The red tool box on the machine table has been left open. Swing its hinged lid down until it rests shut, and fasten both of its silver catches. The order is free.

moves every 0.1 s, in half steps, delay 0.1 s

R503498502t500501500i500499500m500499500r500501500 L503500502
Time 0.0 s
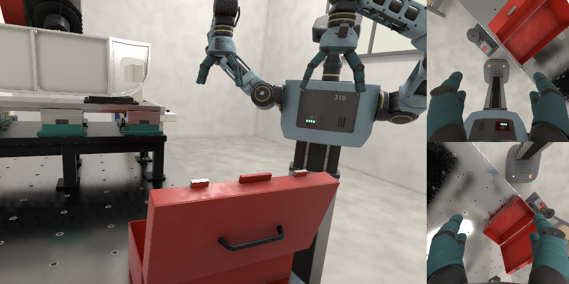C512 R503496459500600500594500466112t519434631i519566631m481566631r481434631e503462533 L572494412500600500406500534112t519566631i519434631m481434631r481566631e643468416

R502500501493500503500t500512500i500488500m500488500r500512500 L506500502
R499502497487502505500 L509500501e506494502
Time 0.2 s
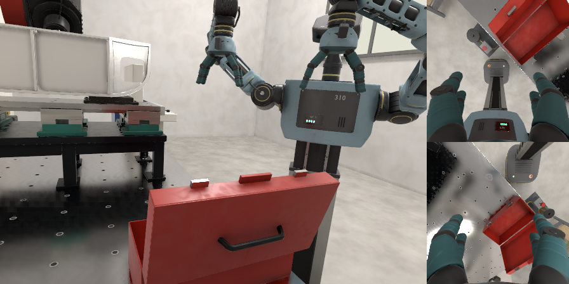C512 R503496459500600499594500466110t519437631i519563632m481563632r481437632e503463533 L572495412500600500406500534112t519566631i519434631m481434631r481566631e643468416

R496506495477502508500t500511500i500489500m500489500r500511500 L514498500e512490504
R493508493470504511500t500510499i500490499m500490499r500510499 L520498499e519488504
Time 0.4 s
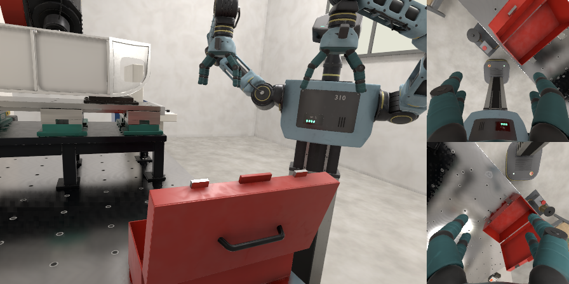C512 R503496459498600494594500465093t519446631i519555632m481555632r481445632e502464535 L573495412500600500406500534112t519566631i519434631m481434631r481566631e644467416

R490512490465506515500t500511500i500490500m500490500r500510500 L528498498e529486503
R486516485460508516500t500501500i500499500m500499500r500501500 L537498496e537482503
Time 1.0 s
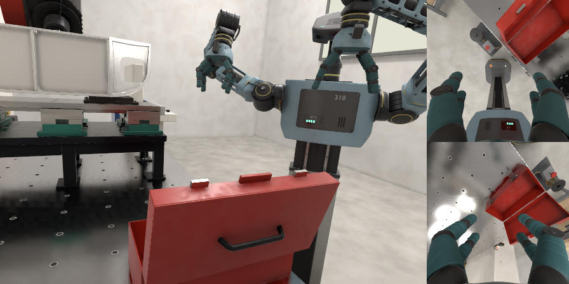C512 R498501453484591462591499459068t519458631i519542632m481542632r481458632e497479544 L582495411500600500406500534112t519566631i519434631m481434631r481566631e654464417

R479530456455514515500t500499500i500501500m500501500r500499500 L555498494
R480532452455516515500 L555498494
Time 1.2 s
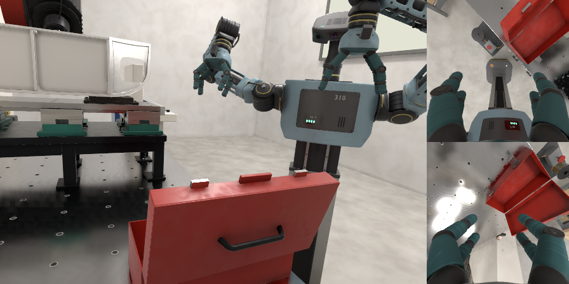C512 R495503449478585452590498456059t519461631i519537631m481537631r481463631e497483546 L586495410500600500406500534112t519566631i519434631m481434631r481566631e658464416

R478536444456518514500t500496500i500506500m500506500r500494500 L552498495e547492506
R480540435458520512500 L549498495e544488511
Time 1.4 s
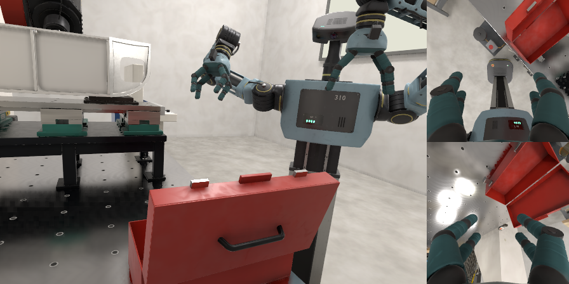C512 R493506444472577443587496451068t519458631i519541632m481541632r481459632e498484548 L590494409500600500406500534112t519566631i519434631m481434631r481566631e662464416

R484544418460522509500 L542498495
R492548399465524505500e438548411 L537500496
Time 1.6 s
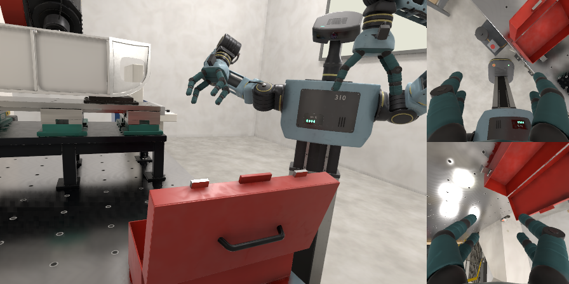C512 R491509438466570437584493447069t519457631i519542631m481542631r481458631e496485547 L594494409500600500406500534112t519566631i519434631m481434631r481566631e666463417

R503544397472522502500e411626365 L527500497
R503534415481522499500e423692342 L517500497
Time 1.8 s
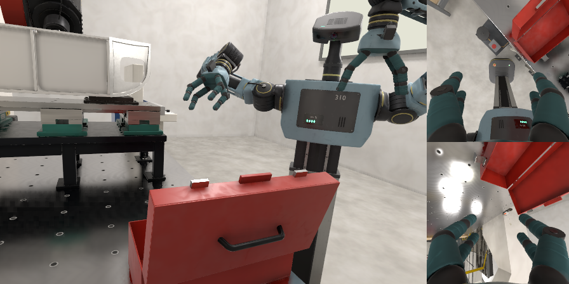C512 R491513429462564434581489443069t519457631i519543631m481543631r481457631e489492537 L596494409500600500406500534112t519566631i519434631m481434631r481566631e668463417

R507524434488520496500e454698342 L510500500
R507520449493520495500
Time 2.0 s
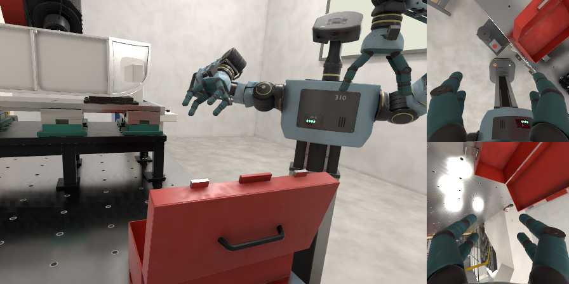C512 R491515422459562433578486440069t519457631i519543631m481543631r481457631e484508525 L597495408500600500406500534112t519566631i519434631m481434631r481566631e669464417

R513518450496518495500 L509498504
R525518432501520496500
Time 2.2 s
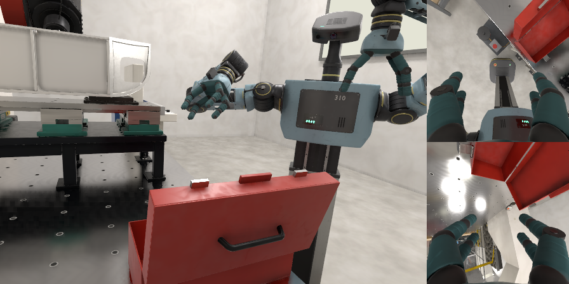C512 R491517419457562434575484436069t519457631i519543631m481543631r481457631e483518514 L597494408500600500406500534112t519566631i519434631m481434631r481566631e669464417

R538522407506524495500
R553524386513526492500
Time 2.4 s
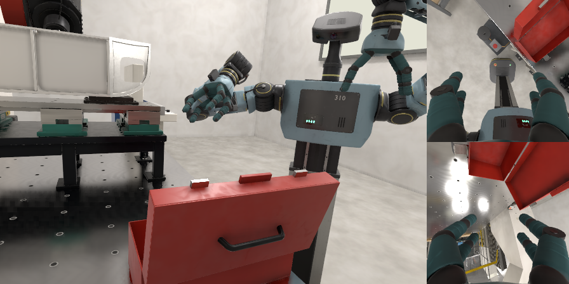C512 R493518412454563437571483431069t519457631i519543631m481543631r481457631e485524502 L597494409500600500406500534112t519566631i519434631m481434631r481566631e670464417

R566522378517526493500
R576516380520526492500
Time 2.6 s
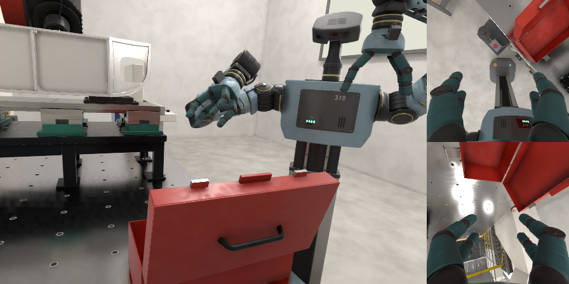C512 R497521402452567444565484426069t519457631i519543631m481543631r481457631e490527486 L597494408500600500406500534112t519566631i519434631m481434631r481566631e669464417

R583510385522526493500e586454345
R588506388523524494500e586426365
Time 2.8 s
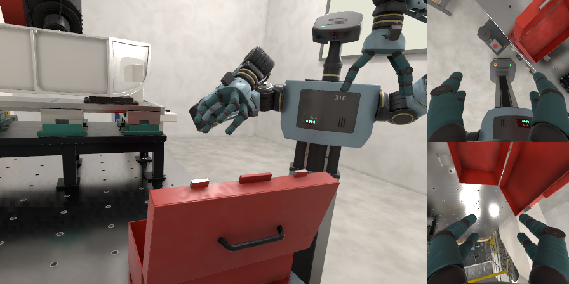C512 R504522392450572451559487420069t519457631i519543631m481543631r481457631e497524472 L597494408501600500406500534112t519566631i519434631m481434631r481566631e669464417

R588504391525524495500e597408378
R589502394525522495500e616412388
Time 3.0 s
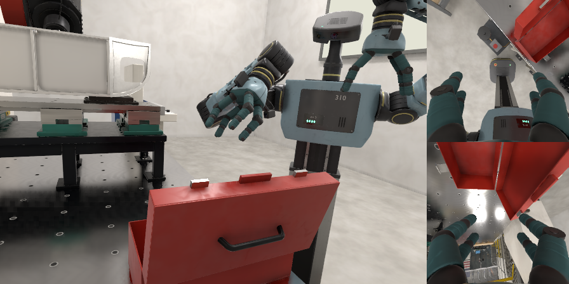C512 R511522382448576460553492416069t519457631i519543631m481543631r481457631e504517462 L598494408500600500406500534112t519566631i519434631m481434631r481566631e670464417

R591500397525520495500e640414397
R586498408522518496500e651416420
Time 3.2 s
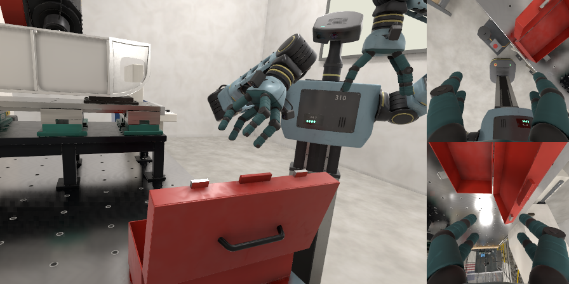C512 R518523373447579470547498412069t519457631i519543631m481543631r481457631e515510452 L598494408500600500406500534112t519566631i519434631m481434631r481566631e670464417

R577498424518514498500e653420441
R553498452511510498500e623446464
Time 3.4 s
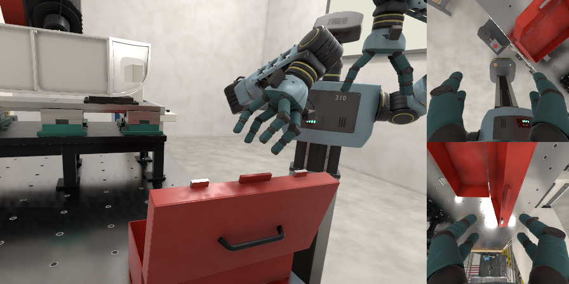C512 R524523366446581477543504410069t519457631i519543631m481543631r481457631e528503446 L598495408500600500406500534112t519566631i519434631m481434631r481566631e670464417

R530498477e572468484
R511500495e531490494
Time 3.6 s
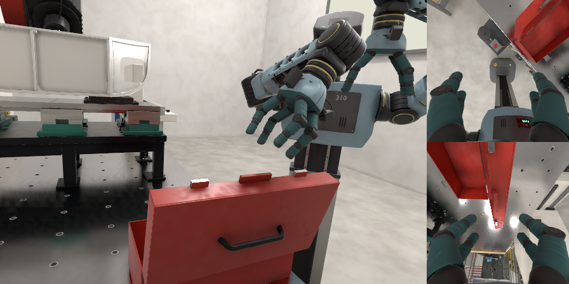C512 R528522363446582480541506409069t519457631i519543631m481543631r481457631e536499444 L598494408500600500406500534112t519566631i519434631m481434631r481566631e670463417

hold
hold
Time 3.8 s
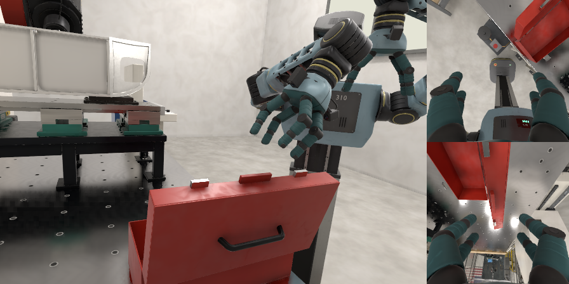C512 R528522363446582480541505409069t519457631i519543631m481543631r481457631e537499444 L598494408500600500406500534112t519566631i519434631m481434631r481566631e670463417

hold
hold
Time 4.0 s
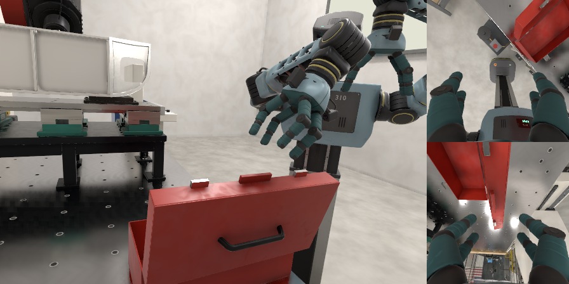C512 R528522362446582480541505409069t519457631i519543631m481543631r481457631e536499444 L598494408500600500406500534112t519566631i519434631m481434631r481566631e670464417

hold
R500500507 L501498506
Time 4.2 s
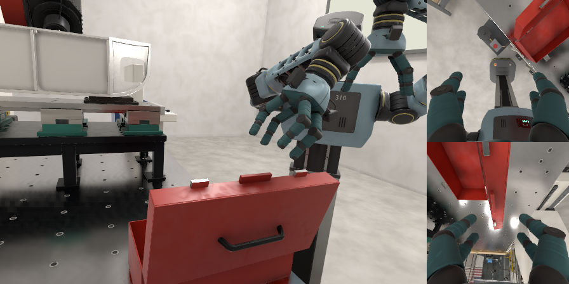C512 R528522362446582480541505409069t519457631i519543631m481543631r481457631e536499444 L598494408500600500406500534112t519566631i519434631m481434631r481566631e670464417

R499500509 L501498506
hold
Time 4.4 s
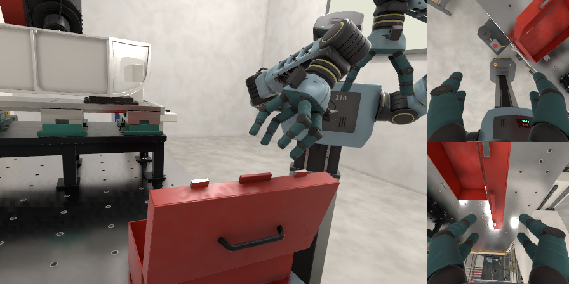C512 R528522363446582480541505409069t519457631i519543631m481543631r481457631e536499444 L598494408500600500406500534112t519566631i519434631m481434631r481566631e670463417

hold
hold
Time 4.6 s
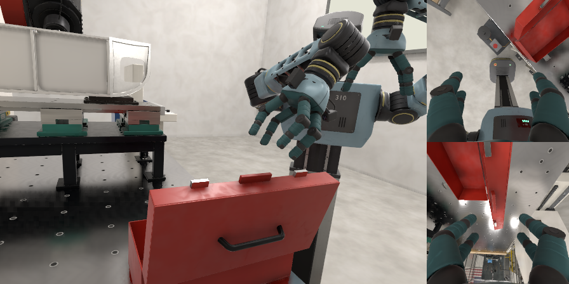C512 R528522363446582480541505409069t519457631i519543631m481543631r481457631e535499444 L598494408500600500406500534112t519566631i519434631m481434631r481566631e670463417

R491516503t500502500i500498500m500498500r500502500
R482534502t500511500i500489500m500489500r500511500
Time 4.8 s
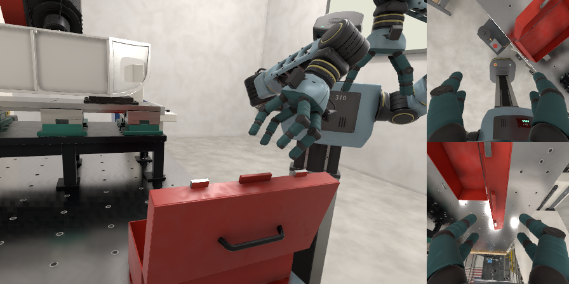C512 R528523363446582480541505409069t519458631i519543631m481543631r481457631e535500444 L598494408500600500406500534112t519566631i519434631m481434631r481566631e670463417

R473550503t500511500
R471554504t500511500i500489500m500489500r500511500
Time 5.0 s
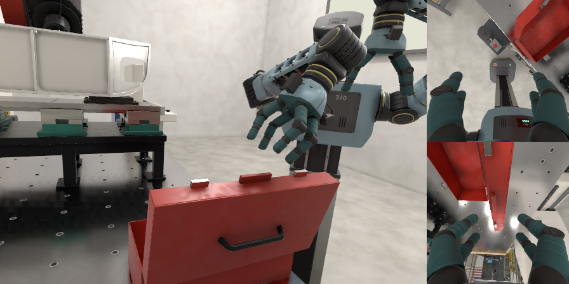C512 R526527363446582480541505409054t519465632i519536632m481536632r481464632e533502445 L598494408500600500406500534112t519566631i519434631m481434631r481566631e670463417

R474552506t500504499i500494499m500494499r500506499
R478546507500498500500t500515496i500478494m500478494r500522494
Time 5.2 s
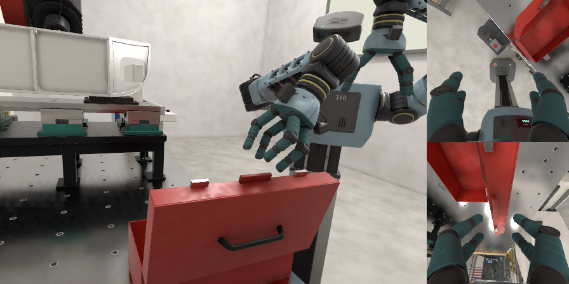C512 R523531363446582480541505409046t519470631i519531631m481531631r481469631e531505445 L598494408500600500406500534112t519566631i519434631m481434631r481566631e670463417

R483538507t500505499i500492499m500492499r500508499
R488532506t500515496i500479494m500479494r500521494
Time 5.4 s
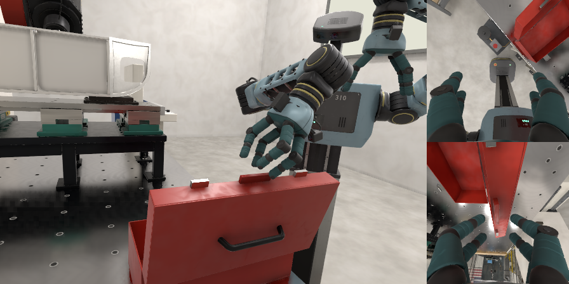C512 R522535363446582480542505409027t519477629i519520629m481520629r481480629e529507446 L598494408500600500406500534112t519566631i519434631m481434631r481566631e670463417

R494520505t500495502i500507502m500507502r500493502
R497510505
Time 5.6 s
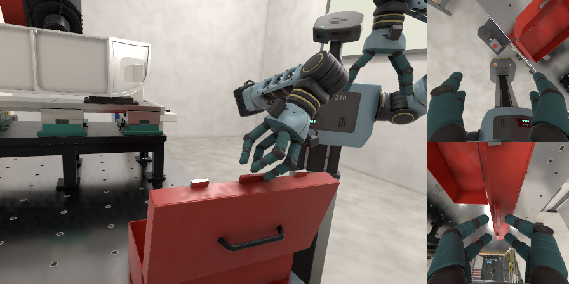C512 R521537364446582480542505409018t519481629i519515628m481515628r481485628e528508446 L598494408500600500406500534112t519566631i519434631m481434631r481566631e670463417

hold
hold
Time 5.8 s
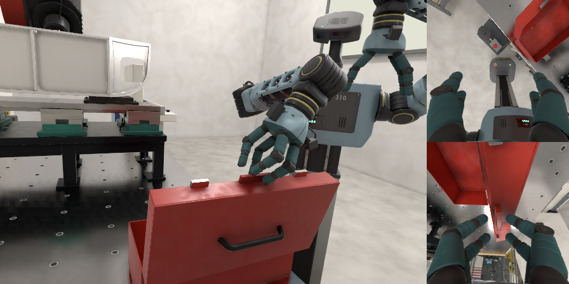C512 R521538364446582480542505409035t519474631i519525630m481525630r481475630e527509446 L598494408500600500406500534112t519566631i519434631m481434631r481566631e670463417

hold
hold
hold
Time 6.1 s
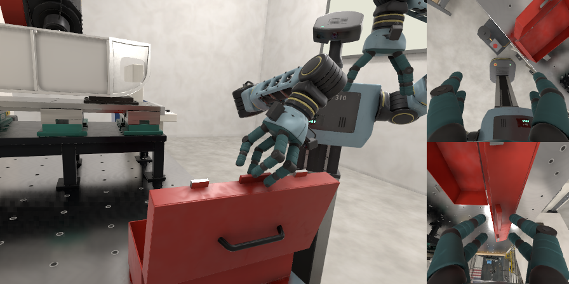C512 R521537363446582480542505409038t519473631i519527631m481527631r481473631e527509446 L598494408500600500406500534112t519566631i519434631m481434631r481566631e670463417

hold
R501498503
hold
R499498502
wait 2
R501498503
hold
Rt500505500i500496500m500496500r500504500
R499498504
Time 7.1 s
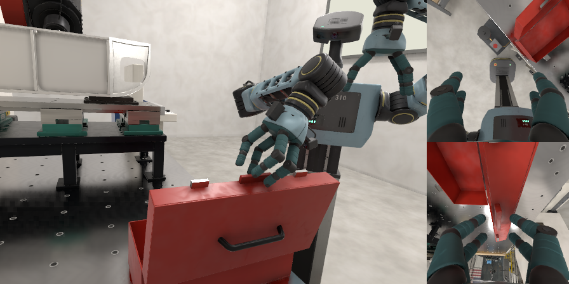C512 R521537363446582480542505409038t519473631i519527631m481527631r481473631e528508446 L598494408500600500406500534112t519566631i519434631m481434631r481566631e670463417

Rt500505500i500496500m500496500r500504500
Rt500505500i500496500m500496500r500504500
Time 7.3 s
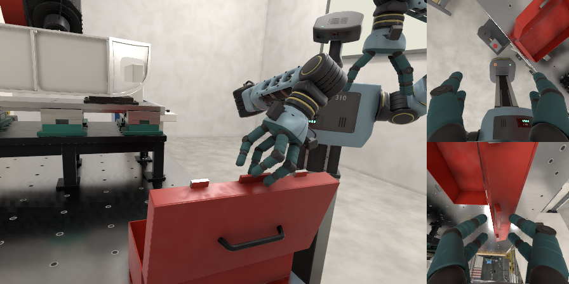C512 R521537363446582480542505409031t519477631i519524631m481524631r481476631e527508446 L598494408500600500406500534112t519566631i519434631m481434631r481566631e670463417

R495496514496500499500t500505500i500496500m500496500r500504500
R488492528492498497500t500505500i500496500m500496500r500504500
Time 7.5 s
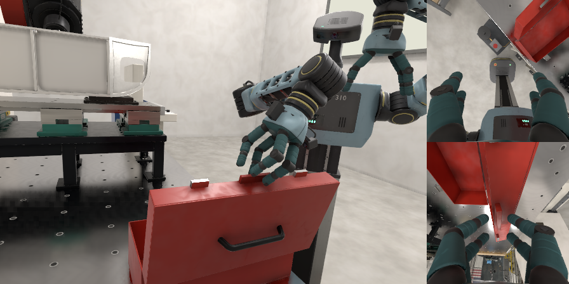C512 R521537364446582480542505409027t519479631i519522631m481522631r481478631e527509446 L598494408500600500406500534112t519566631i519434631m481434631r481566631e670463417

R477490554486496493500t500505500i500496500m500496500r500504500e419540539
R463488581478494487500t500505500i500496500m500496500r500504500e397572565
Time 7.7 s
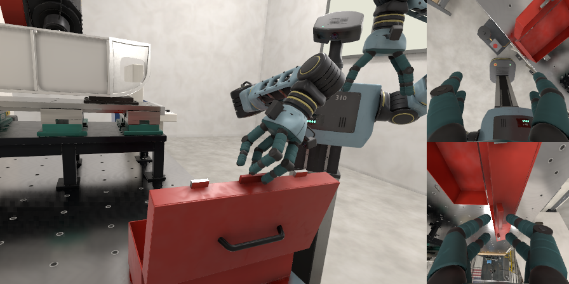C512 R520537365447582477543502410022t519482631i519521631m481520631r481480631e521511449 L598494408500600500406500534112t519566631i519434631m481434631r481566631e670463417

R449492606471494482500t500505500i500499500m500496500r500504500e393602587
R439496623467496482500t500505500m500496500r500504500e403620608
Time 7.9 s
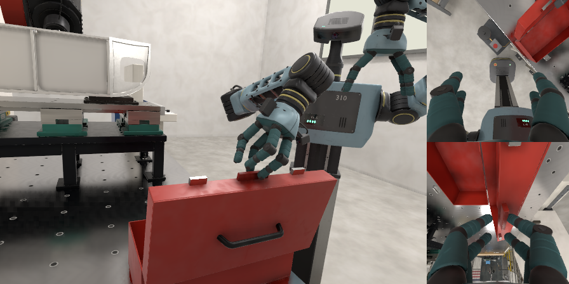C512 R518536371451582470545495411020t519485631i519522632m481518631r481482631e512518456 L598494408500600500406500534112t519566631i519434631m481434631r481566631e670464417

R434508630462498481500t500505500m500496500r500504500e422624623
R434520630462500481500t500505500m500496500r500504500e439624640
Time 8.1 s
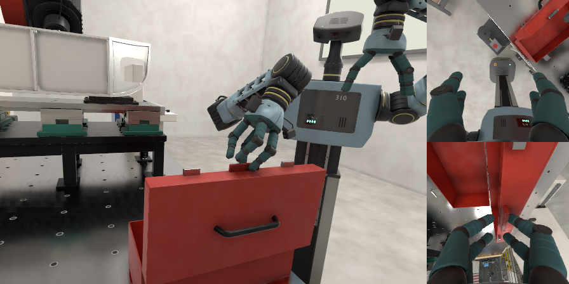C512 R513536381457581461546483413018t519488631i519522632m481516631r481484631e504529466 L598494408500600500406500534112t519566631i519434631m481434631r481566631e670464417

R437536626462502481500t500505500m500501500r500499500e458618656
R440550621462502481500t500505500e475608673
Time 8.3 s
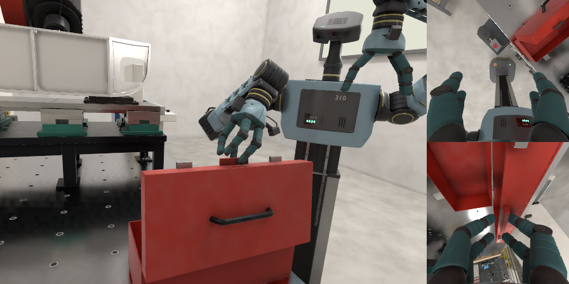C512 R508537391462579451545470416015t519491631i519522632m481514631r481486631e500539478 L598494409500600500406500534112t519566631i519434631m481434631r481566631e670464417

R445564615462504481500t500506497i500487496m500490496r500510496e495596689
R449574606463504479500t500516490i500471487m500473486r500527486e517586700
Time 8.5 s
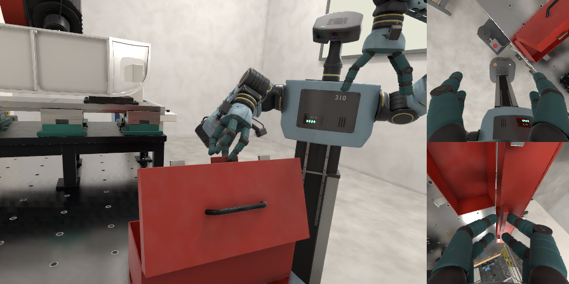C512 R504541401466574442543457420010t519494631i519520631m481515631r481485631e499548494 L598494409500600500406500534112t519566631i519434631m481434631r481566631e670464417

R455584596462504478500t500524482i500460475m500460473r500540473e563588693
R460590589462504478500t500527481i500461474m500465473r500535473e616596676
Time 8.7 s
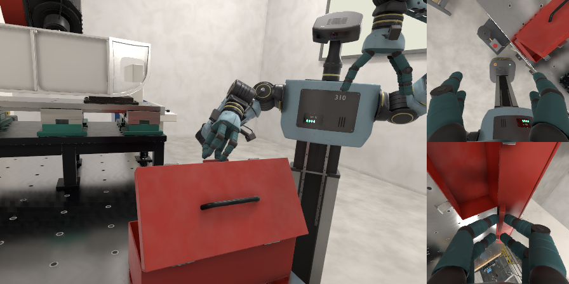C512 R500547409471569434539446426002t519495630i519514629m481505627r481495627e502555510 L597494409500600500406500534112t519566631i519434631m481434631r481566631e670464417

R463600581463504479500i500463475e660592652
R466610576463506479500t500526481e665562637
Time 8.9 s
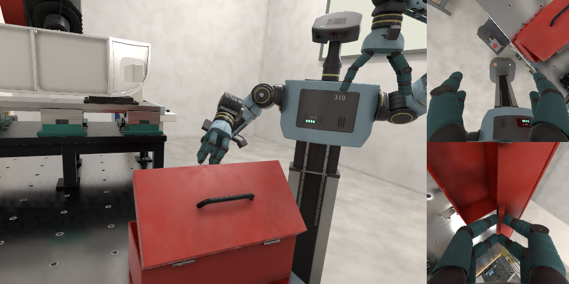C512 R497554416476563426535434433001t519496629i519513628m481505627r481495627e514563523 L597494409500600500406500534112t519566631i519434631m481434631r481566631e670464417

R472612565467506482500
R475610553468506483500i500464476
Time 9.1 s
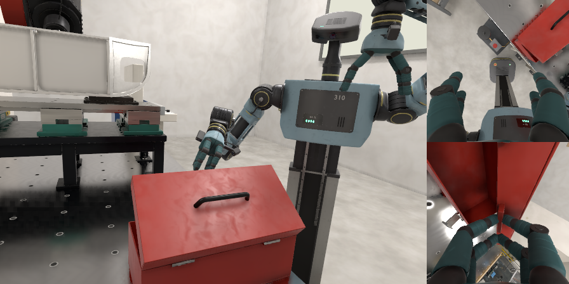C512 R494562422479556420530425440001t519495629i519513628m481505627r481495627e527567533 L597494409500600500406500534112t519566631i519434631m481434631r481566631e670464417

R481598541471504485500
R487586530475502487500
